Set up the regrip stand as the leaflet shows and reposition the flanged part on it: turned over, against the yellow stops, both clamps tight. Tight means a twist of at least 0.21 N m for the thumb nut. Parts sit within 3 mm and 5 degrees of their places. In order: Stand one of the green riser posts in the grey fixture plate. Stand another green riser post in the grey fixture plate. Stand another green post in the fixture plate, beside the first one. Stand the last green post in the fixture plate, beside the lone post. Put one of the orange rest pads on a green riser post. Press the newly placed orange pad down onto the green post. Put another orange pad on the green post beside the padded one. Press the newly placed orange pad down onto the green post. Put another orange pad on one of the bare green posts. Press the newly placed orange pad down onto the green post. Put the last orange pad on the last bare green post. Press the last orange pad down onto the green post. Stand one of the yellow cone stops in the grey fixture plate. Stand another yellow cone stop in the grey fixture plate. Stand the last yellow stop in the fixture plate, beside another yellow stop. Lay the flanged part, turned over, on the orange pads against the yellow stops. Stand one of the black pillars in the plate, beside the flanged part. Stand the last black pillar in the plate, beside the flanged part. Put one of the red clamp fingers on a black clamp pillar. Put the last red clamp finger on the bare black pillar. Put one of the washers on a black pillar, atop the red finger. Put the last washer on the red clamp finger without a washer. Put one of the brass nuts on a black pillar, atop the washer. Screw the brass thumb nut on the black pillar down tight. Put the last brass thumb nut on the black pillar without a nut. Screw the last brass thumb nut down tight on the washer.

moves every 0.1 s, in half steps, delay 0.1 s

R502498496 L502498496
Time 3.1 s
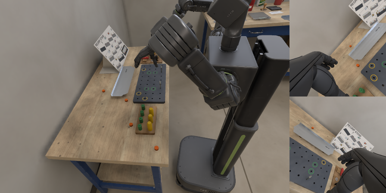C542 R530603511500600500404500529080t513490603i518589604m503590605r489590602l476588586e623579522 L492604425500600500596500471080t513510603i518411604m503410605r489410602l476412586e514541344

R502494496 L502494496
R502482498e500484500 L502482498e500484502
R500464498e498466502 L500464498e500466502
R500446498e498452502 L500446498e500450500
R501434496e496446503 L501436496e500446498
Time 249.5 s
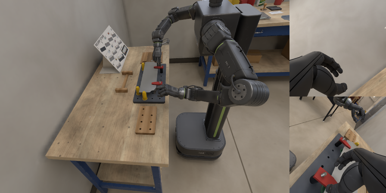C542 R512657513497600500486500401042t513512605i520567606m506567606r491534555l482533550e554600597 L503645413414550511550587494022t513478604i520443605m505443605r492466555l482467550e582600353

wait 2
Rt500497500i499503500m499496498
Rt500491501i497510501m499482489
Rt500483500i496517500m499472473
Rt500481498i495516498m500476467
Rt500486498i495511497m501488473
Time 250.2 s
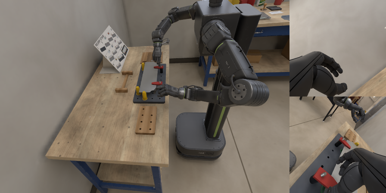C542 R512657513497600500486500401049t513500605i517581606m504543586r491534555l482533550e554600597 L502645413414550511550587494022t513478604i520443605m505443605r492466555l482467550e581600353

Rm501497483
hold
Ri500501500m500500496
hold
R501500508t500507501i500492501
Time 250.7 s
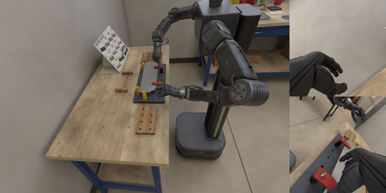C542 R512657513497600500486500401061t512489603i513589604m505537563r491534555l482533550e554600597 L502645413414550511550587494022t513478604i520443605m505443605r492466555l482467550e582600353

R494506533t500511499i500488497
R486514563t500514493i500489493
R478520592t500513487i500489487
R475524612500500498500t500510488i500490490
R472528621t501510493i501489494
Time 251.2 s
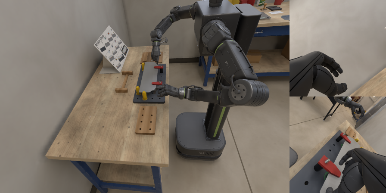C542 R509659523497600500487500401034t513507595i513571595m505537563r491534555l482533550e558599599 L502645413414550511550587494022t513478604i520443605m505443605r492466555l482467550e581600353

R472528623500500498500t500501499i500499499
R472528623500500498500t500507498i501494498m500500498r500500498l500500498
R472528623t500503499i500499500m500500499r500500501l501500500
R472528625500498498500t500504499i501495499r500501500e511494506
R472530619t500499500i500500501m500500501r500500501l500500501
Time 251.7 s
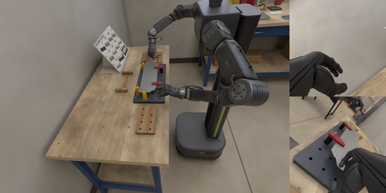C542 R503665548498600500487500401021t513516590i514563591m505537561r491534555l482533549e566597603 L503645413414550511550587494022t513478604i520443605m505443605r492466555l482467550e581600353

R477536600500500498500t500500499i500498500
R484538575t500504499i500494499m500500498r500500498l500500498
R492530543t500499500i500499500m500500501r501500500l501500500
Rt500500501i499502501m500500501r500500501
Ri499504501r500500501l500500501
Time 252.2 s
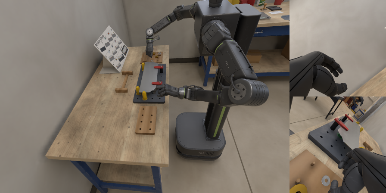C542 R499672565500600499487499401018t513517590i514559591m505536562r492534555l482533549e565599602 L502645413414550511550587494022t513478604i520443605m505443605r492466555l482467550e581600353

hold
hold
R500522500
R500544500
R500556500
R502552500
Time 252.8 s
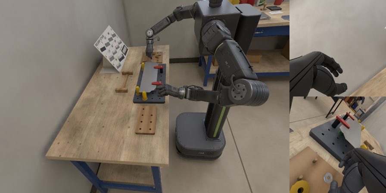C542 R499674566500600500487500401020t513516591i514562592m505537563r492534555l482533550e565600601 L503645413414550511550587494022t513478604i520443605m505443605r492466555l482467550e581600353

R502534498
R502518498
hold
hold
hold
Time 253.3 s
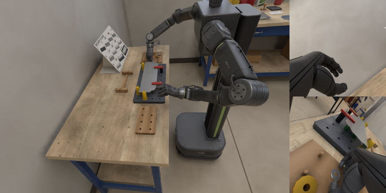C542 R499682566500600500487500401020t513516591i514562591m505537563r492534555l482533550e563604600 L503645413414550511550587494022t513478604i520443605m505443605r492466555l482467550e581600353

Rt501503500i500498501
Rt501505500i501495501
hold
Ri500495500
Rt500502500i500495500
Ri500495500
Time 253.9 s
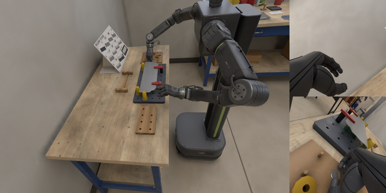C542 R499682565500600500487500401013t514521591i514558591m505537563r492534555l482533550e563604600 L503645413414550511550587494022t513478604i520443605m505443605r492466555l482467550e581600353

Rt500502500i500496501
Rt500503500i500496501
R502500500t500500499i500499500
Rt500503499i500497499m500500499r500500499l500500499
R502496502t501505498i501495498m500500497r500500497l500500498
